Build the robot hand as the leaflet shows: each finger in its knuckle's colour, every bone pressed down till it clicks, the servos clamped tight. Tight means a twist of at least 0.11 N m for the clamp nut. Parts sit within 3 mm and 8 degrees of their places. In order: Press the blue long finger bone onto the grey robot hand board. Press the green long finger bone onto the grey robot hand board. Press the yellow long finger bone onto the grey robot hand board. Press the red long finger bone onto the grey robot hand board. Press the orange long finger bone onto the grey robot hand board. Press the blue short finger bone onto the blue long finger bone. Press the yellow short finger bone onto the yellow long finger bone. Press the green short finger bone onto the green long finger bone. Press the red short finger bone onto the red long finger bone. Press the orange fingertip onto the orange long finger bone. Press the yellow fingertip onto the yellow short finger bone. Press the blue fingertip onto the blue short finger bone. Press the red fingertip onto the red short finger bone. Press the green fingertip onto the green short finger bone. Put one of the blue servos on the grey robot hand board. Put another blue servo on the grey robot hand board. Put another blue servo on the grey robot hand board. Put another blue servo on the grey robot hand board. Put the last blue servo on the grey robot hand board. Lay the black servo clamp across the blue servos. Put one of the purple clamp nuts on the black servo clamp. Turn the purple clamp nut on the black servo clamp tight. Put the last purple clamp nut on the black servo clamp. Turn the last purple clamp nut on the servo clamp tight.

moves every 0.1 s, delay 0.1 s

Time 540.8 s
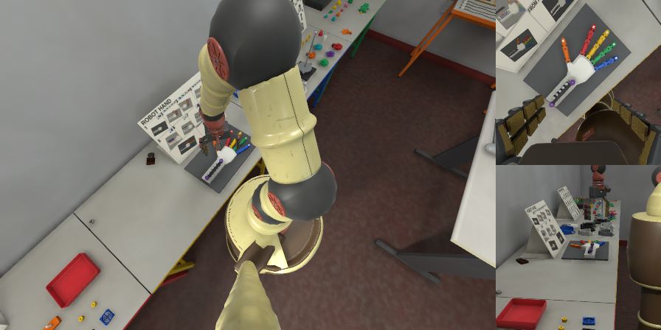C566 R470690355500600500598500518132e503535306

hold
hold
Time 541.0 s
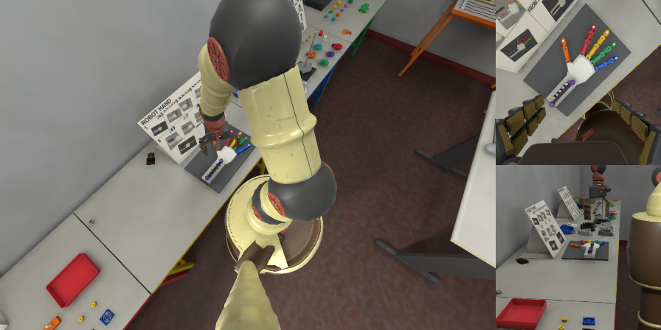C566 R470690355500600500598500518132e503535306

done
